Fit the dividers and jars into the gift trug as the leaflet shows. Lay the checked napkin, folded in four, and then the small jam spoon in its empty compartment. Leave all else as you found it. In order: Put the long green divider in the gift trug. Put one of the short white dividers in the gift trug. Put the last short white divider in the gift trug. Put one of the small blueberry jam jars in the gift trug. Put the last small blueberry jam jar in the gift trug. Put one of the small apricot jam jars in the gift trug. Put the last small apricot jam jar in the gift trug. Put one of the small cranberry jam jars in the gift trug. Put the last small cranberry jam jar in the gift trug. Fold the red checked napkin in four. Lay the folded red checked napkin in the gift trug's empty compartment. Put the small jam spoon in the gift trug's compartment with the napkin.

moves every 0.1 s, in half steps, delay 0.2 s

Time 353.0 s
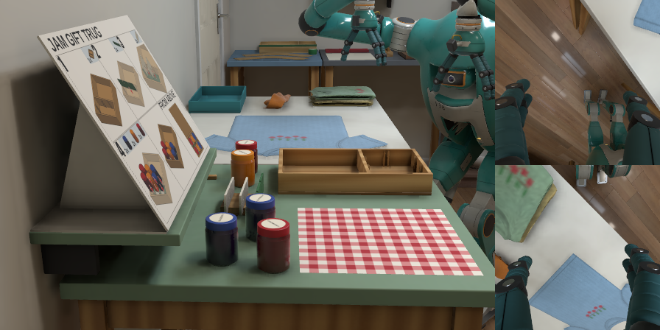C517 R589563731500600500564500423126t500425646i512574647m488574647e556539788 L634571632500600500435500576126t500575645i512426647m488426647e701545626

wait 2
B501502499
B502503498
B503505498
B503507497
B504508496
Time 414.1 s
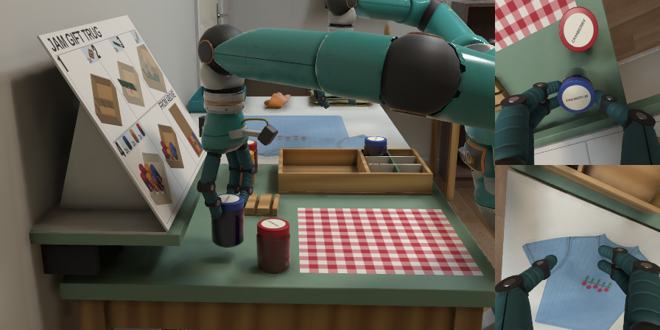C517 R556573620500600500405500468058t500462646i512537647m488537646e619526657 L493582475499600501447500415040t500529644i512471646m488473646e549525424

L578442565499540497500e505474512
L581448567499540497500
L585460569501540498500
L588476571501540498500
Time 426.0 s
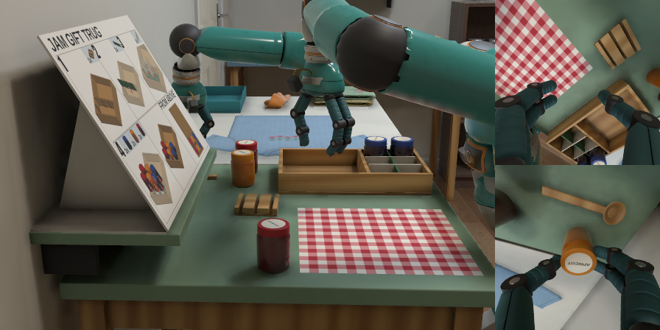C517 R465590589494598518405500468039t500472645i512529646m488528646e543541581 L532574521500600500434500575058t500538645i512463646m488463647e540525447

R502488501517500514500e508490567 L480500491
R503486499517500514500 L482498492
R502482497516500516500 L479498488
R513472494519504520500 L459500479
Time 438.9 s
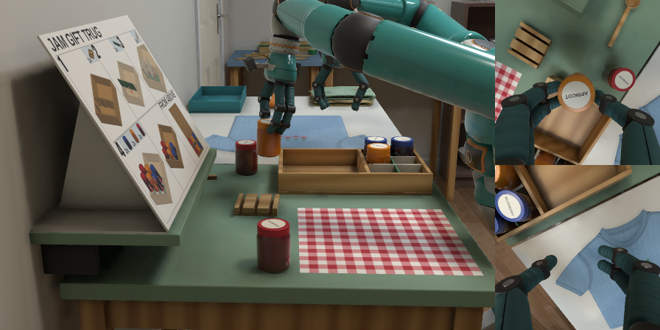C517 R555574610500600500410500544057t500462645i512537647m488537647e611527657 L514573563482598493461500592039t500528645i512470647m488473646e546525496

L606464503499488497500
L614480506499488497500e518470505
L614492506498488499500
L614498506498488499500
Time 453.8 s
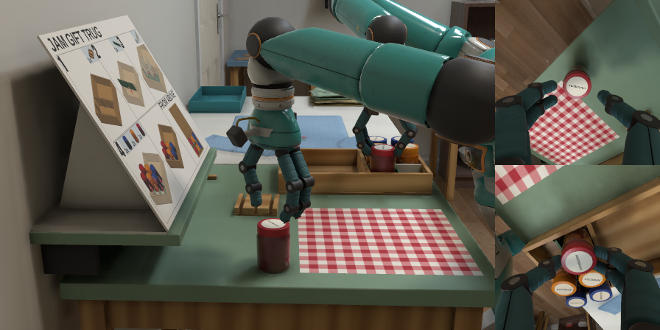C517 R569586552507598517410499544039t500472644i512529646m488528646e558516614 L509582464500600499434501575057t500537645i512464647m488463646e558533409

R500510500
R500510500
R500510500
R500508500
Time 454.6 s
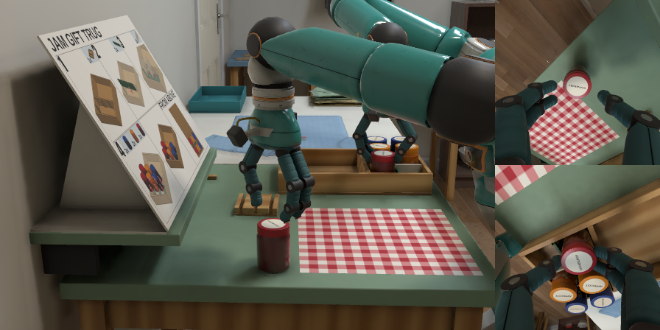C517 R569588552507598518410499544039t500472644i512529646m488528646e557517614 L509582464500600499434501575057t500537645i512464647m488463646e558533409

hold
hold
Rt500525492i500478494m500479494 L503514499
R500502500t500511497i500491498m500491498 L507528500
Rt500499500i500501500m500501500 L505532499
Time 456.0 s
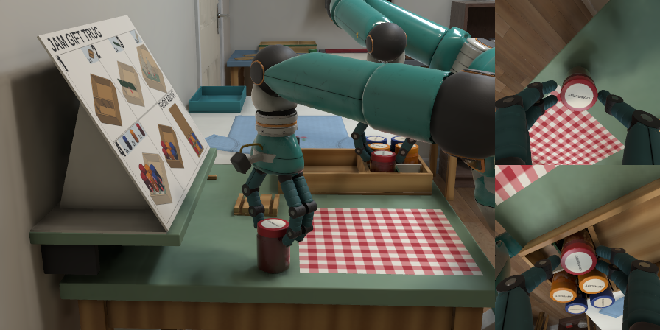C517 R569588552507598518410499544050t500467645i512534646m488533646e557517614 L510591464500600500434500575056t500537645i512464647m488464646e559536407

Lt500495499i500503499m500503499
Lt500484495i500512496m500510497
Lt500469489i500524493m500523494
Lt500471489i500525493m500521494
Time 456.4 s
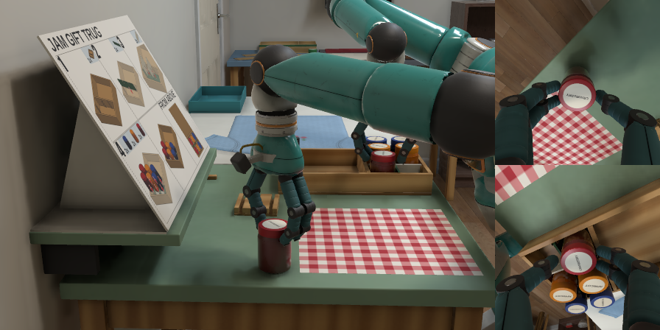C517 R569588552507598518410499544052t500464646i512534646m488534646e557517614 L510591464500600500434500575044t500531645i512469646m488471646e559536407

Lt500471489i500526493m500521494
Lm500521494
Li500526492
hold
R500490500 L500492500
R500474500 L500478500
R498468499499492502500 L509464508
R497474501499478502500 L528460520
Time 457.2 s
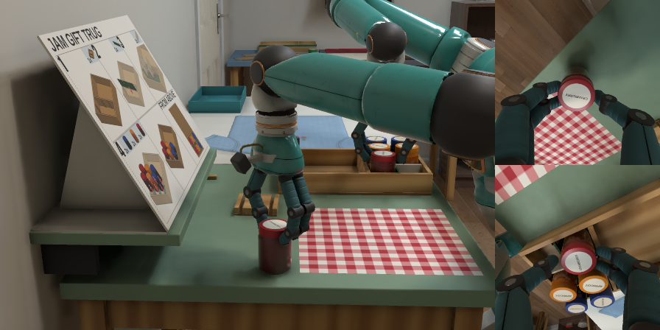C517 R569587552507598517410499544053t500464646i512534646m488534646e558516614 L510590464500600500434500575039t500528645i512470646m488473646e559536407

R494482503497462501500t500492500i500509501m500509501 L551458536498500499500
R489486503497448501500 L571458552
R485490505498440499500i500507500 L584460562e495476513
R485492505498438499500 L591464566e492472518
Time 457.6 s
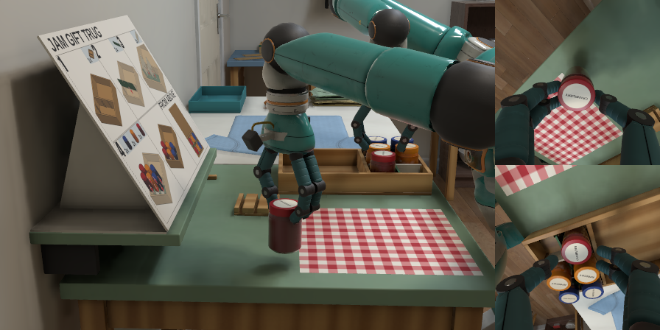C517 R568582552504598517405499530056t500463646i512536647m488536646e559515615 L516583468500600500434500575039t500528645i512470646m488473646e559533408

R484494504497438501500 L595468568e487470527
R484494504496438500500 L596478569
R481494505497436498500 L596486569
R477496508498436499500 L597494572499500497500
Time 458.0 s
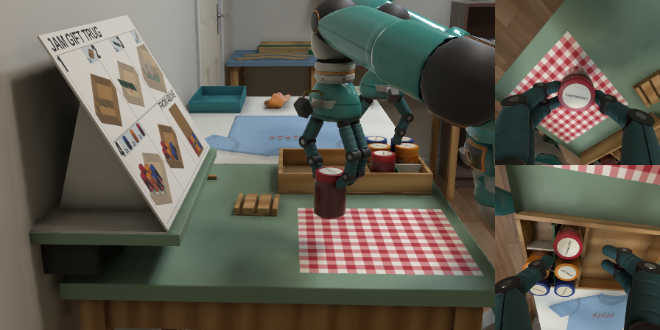C517 R565580553496599515401499484069t500457646i512543647m488542647e559517618 L535575482500600500434500575039t500528645i512470646m488473646e557527412

R475496507498436499500e509512524 L599498573
R478494506497438498500 L597500572
R478494506498436496500 L600500571e471462591
R477494508499436497500 L598500570e476458602
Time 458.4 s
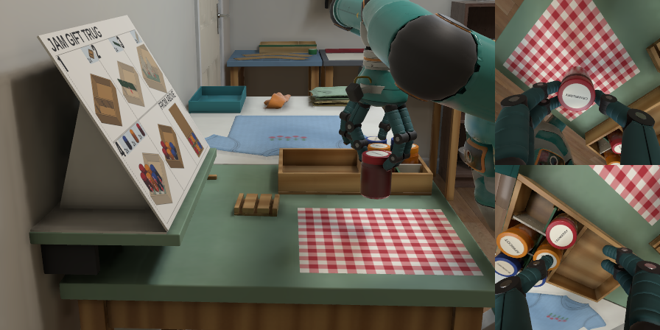C517 R559579554491599509423499436069t500457646i512543647m488542647e562521624 L559573499500600499434501575039t500528645i512470646m488473646e549521429

R477496508499436497500 L591500575e482462616
R475496507499436497500 L585498585e489462627
R475496507499436497500 L559500598499500497500e497472630
R478494506499436497500 L526502612
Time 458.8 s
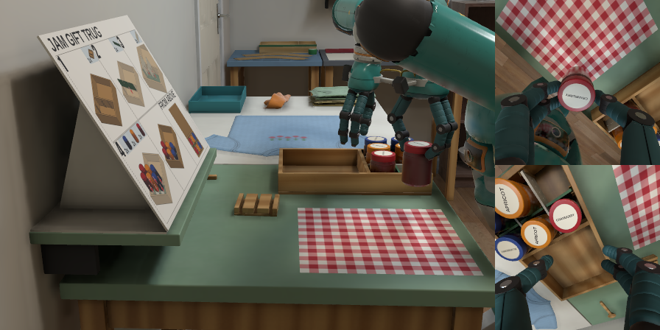C517 R555578556491600503461499408069t500457646i512543647m488542647e563525628 L580573515500600499434501575039t500528645i512470646m488473646e545512453

R477494508499436497500 L503508615
R475494507501436498500 L494512607
R476496505502436497500 L492514590
R476496505502436497500e497510501 L493512568
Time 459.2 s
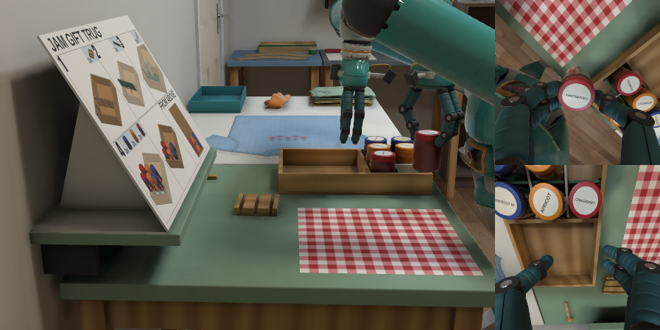C517 R549576557493600498508499400069t500457646i512543647m488542647e564529631 L585575539501600498434503575039t500528645i512470646m488473646e546511478

R476496505501436498500e498506499 L493508540
R476494505503436499500e496510500
R476494505503436499500e492510493 L498500503
R476496505504436498500e493508496
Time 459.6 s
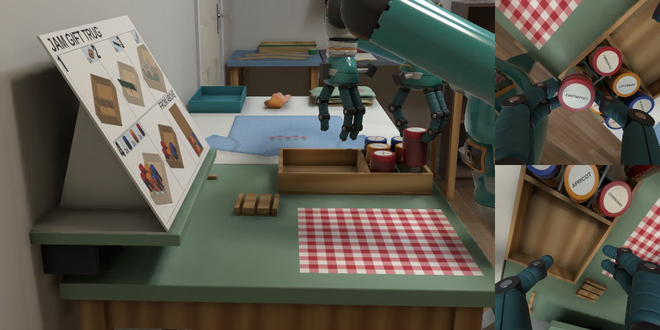C517 R545576558496600497548499412069t500457646i512543647m488542647e563531631 L584577551501600498434503575039t500528645i512470646m488473646e547513487

R478496506504436498500
R478496506503436499500
R476496505503438499500
R479496504504442500500
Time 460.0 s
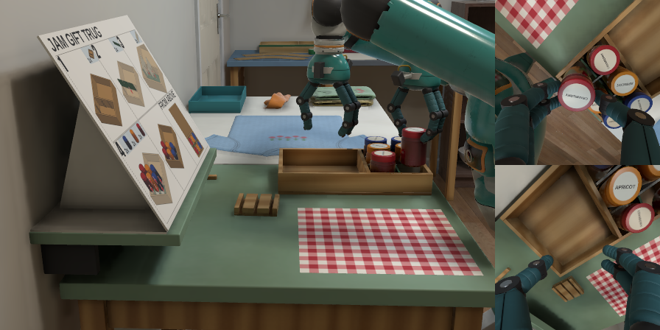C517 R540575559500600498583499445069t500457646i512543647m488542647e562533630 L584577551501600498434502575039t500528645i512470646m488473646e547513487

R484496504504452500500
R487496502502466501500e499494497
R492498502500480500500e503488499
hold
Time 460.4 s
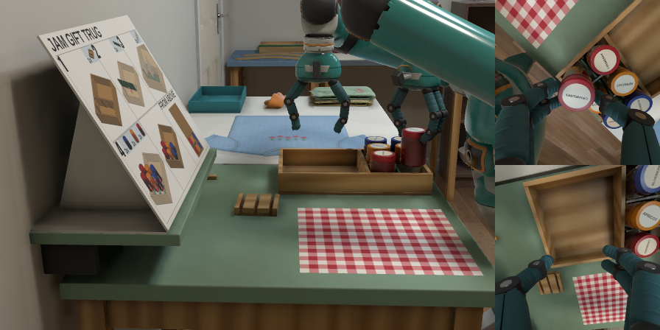C517 R536574561501600500599500484069t500457646i512543647m488542647e560535628 L584577551501600498434502575039t500528645i512470646m488473646e547513487

R500500500500498500500
hold
hold
L500500500
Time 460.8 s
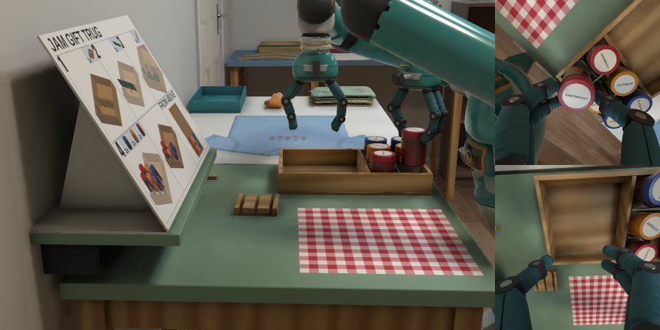C517 R535573561501600500600499494069t500457646i512543647m488542647e560534628 L584577551501600498434502575039t500528645i512470646m488473646e547513487

L500504500502500501500
L502510501
L500510500
L500510500
L500510500
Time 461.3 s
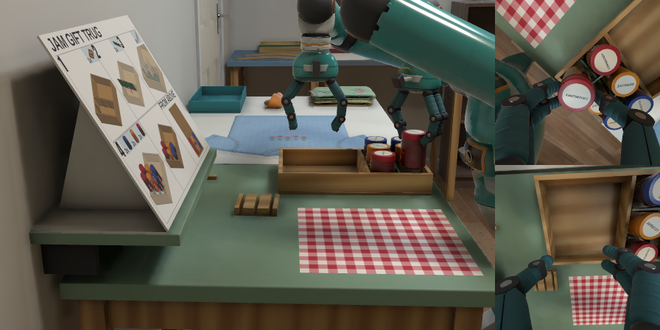C517 R535573561501600500600499494069t500457646i512543647m488542647e560534628 L584579551501600499434501575039t500528645i512470646m488473646e547513487

L500510500
L500510500
L501510498
L501510498
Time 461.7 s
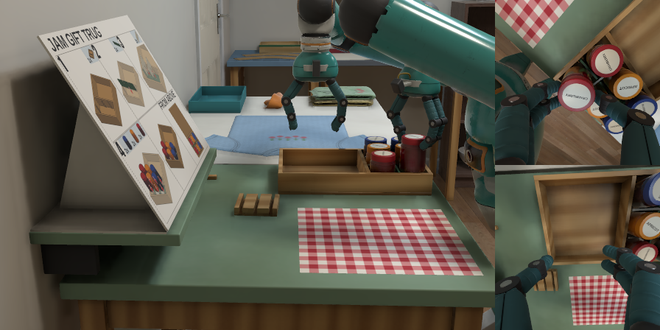C517 R535573561501600500600499494069t500457646i512543647m488542647e560534628 L584581551501600499434501575039t500528645i512470646m488473646e546515487

L500510500
L500510500
L500510500
L500512500
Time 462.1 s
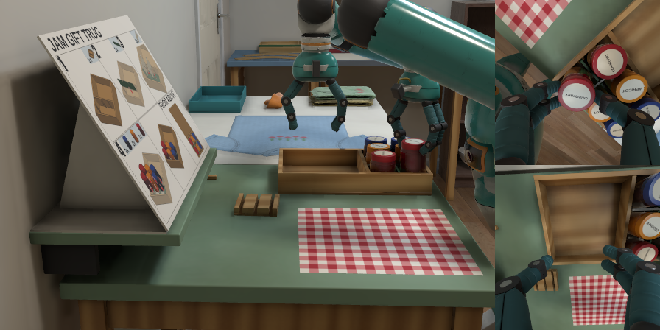C517 R535573561501600500600499494069t500457646i512543647m488542647e560534628 L584583551501600499434501575039t500528645i512471646m488473646e546516487

L500510500
L500510500
L500510500
L500510500
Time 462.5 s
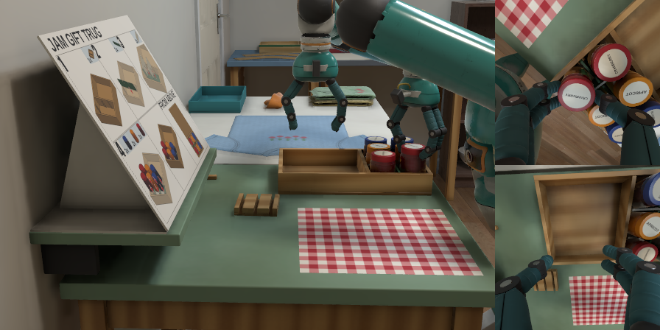C517 R535573561501600500600499494069t500457646i512543647m488542647e560534628 L584586551501600499434501575039t500528645i512471646m488473646e545517488

L500510500
L500510500
L500510500
L500510500
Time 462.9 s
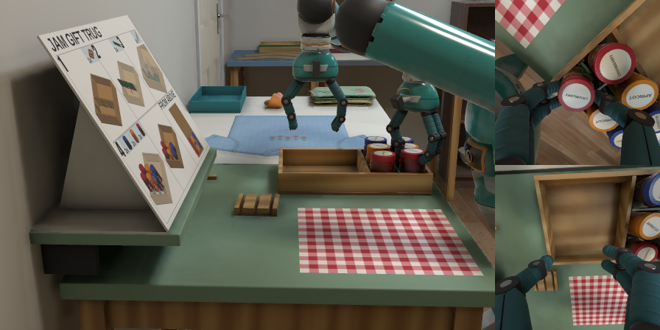C517 R535573561501600500600499494069t500457646i512543647m488542647e560534628 L584589551501600499434501575039t500528645i512471646m488473646e545518488

L500508500
hold
L500498500
hold
L500500500
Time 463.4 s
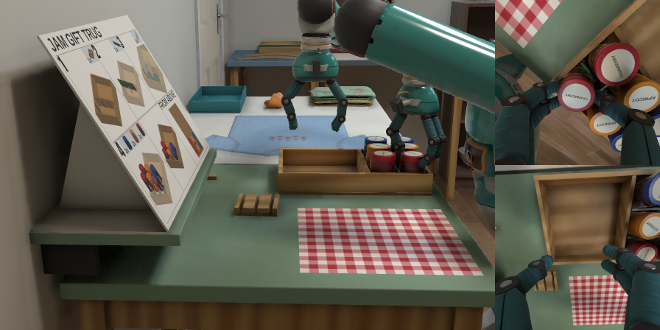C517 R535573561501600500600500494069t500457646i512543647m488542647e560534628 L584590551501600499434501575039t500528644i512470646m488473646e545519489

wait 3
Lt500475491i500522493m500519494
Lt500489497i500510498m500508498
Lt500501500i500499500m500499500
Lt500502500i500498500m500498500
Lt500503500i500497500m500497500
Lt500503500i500497500m500497500
L500502500m500497500
Lm500497500
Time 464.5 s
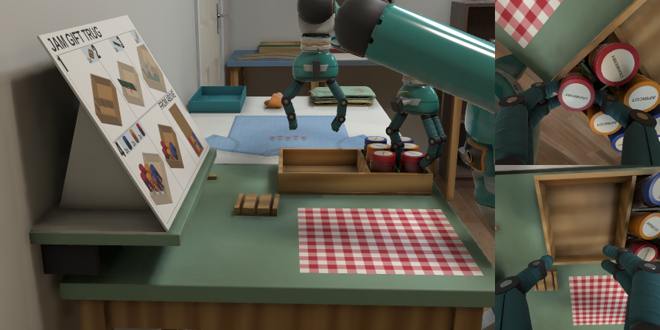C517 R535573561501600500600499494069t500457646i512543647m488542647e560534628 L584590551501600499434501575046t500532645i512467647m488470646e545519489

L500500500t500502500
L500486500t500502501m500498501
L498470499t500504501i500498500m500496501
L495464485500494500500t500510501i500491500m500490501
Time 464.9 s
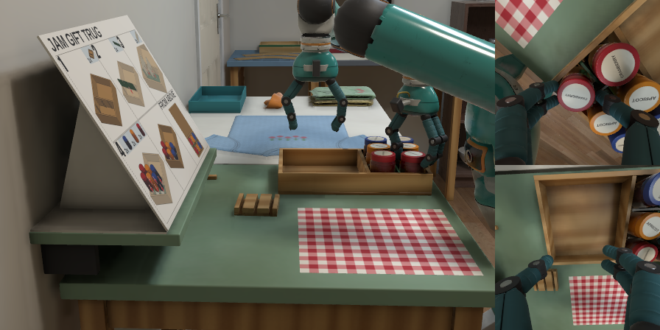C517 R535573561501600500600499494069t500457646i512543647m488542647e560534628 L584589551501600499434501575051t500534645i512466647m488467646e545519488

L488466468500490500500
L477476440500486500500t500506500m500494500
L467488417500482500500
L463494400500480500500
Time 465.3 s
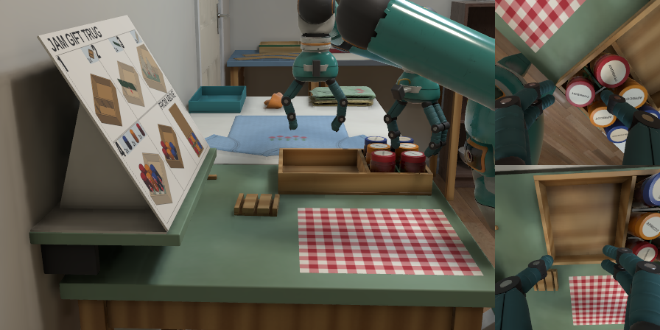C517 R535573561501600500600499494069t500457646i512543647m488542647e560534628 L582582546501600499431501572067t500543646i512459647m488459647e545516484

L459498394500478500500
L459500394498478499500e505504374
L458500393498478499500e518508372
L458500396497478501500e526512370
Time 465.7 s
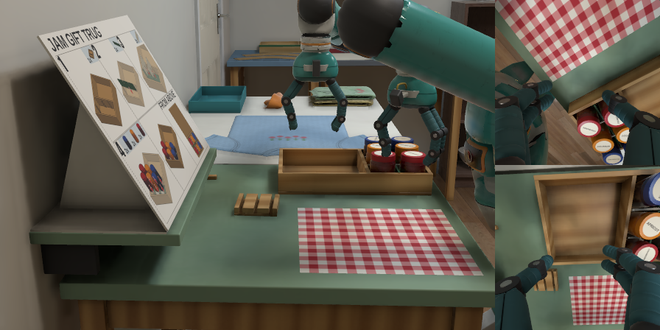C517 R535573561500600500600500494069t500457646i512543647m488542647e560534628 L574581525501600500420500560070t500544646i512457647m488457647e542516460

L459500394497480501500e540514373
L459500394500480500500e556516373
L459500394500478500500
L458500393498478499500
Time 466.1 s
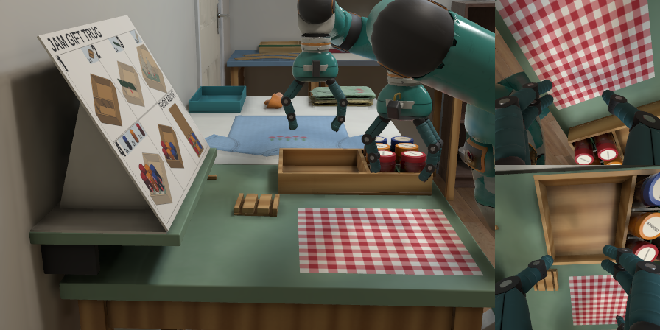C517 R535573561500600500600500494069t500457646i512543647m488542647e560534628 L563581499501600500411501545070t500544646i512457646m488457647e552519424

L459500394497478501500
L458508396497478501500
L459518398500478500500
L460532401500478500500
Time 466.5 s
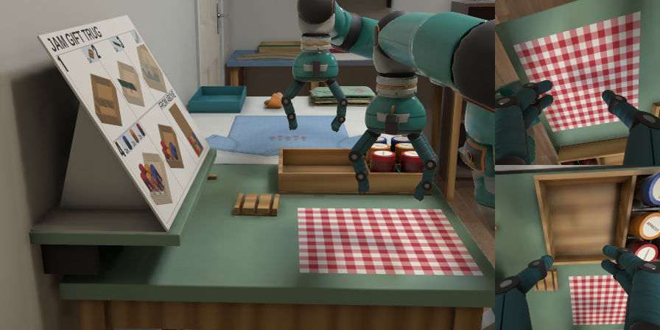C517 R535573561500600500600500494069t500457646i512543647m488542647e560534628 L554582475501600500405501530070t500544646i512457646m488457647e569525402

L462544405497478501500
L465548413497480501500
L468546424499482502500
L475538439499486502500
